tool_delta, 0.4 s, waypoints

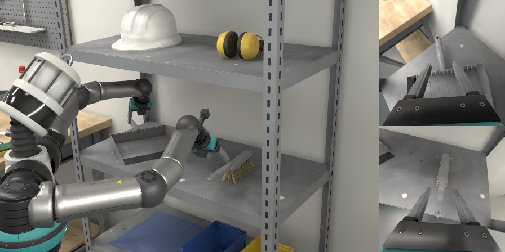R 63 640 1411, 37 70 61, 87 -3 -50, 55. L -243 672 1884, -22 77 60, 95 4 30, 54. Camera 763, -1 35 94, 100 4 0

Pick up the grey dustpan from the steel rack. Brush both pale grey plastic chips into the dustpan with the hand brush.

R503500505499503506500 L510495508505503490500
